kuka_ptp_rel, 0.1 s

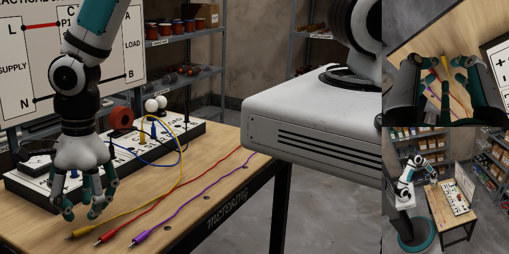R joints -39 40 111 8 27 111, 436 321 859, -2 7 -100, 17 -98 -7, 48, tips 0 -34 146, 29 -10 146, 18 25 146, -18 25 147, -29 -9 146. Torso joints 739. Base. Camera -137 677 1267, 61 -71 -36, -76 -65 -1

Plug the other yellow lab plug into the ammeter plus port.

PTP_REL {A1 0.00, A2 -0.07, A3 0.14, A4 0.12, A5 -0.23, A6 -0.08}
GRIP(47.6)
SET_thumb({thumb_x 0.0, thumb_y -2.1, thumb_z 0.8})
SET_index({index_x 5.3, index_y -0.9, index_z 1.2})
SET_middle({middle_x 2.7, middle_y 4.2, middle_z 1.2})
SET_ring({ring_x -3.1, ring_y 3.8, ring_z 1.2})
SET_little({little_x -5.4, little_y -1.7, little_z 1.5})
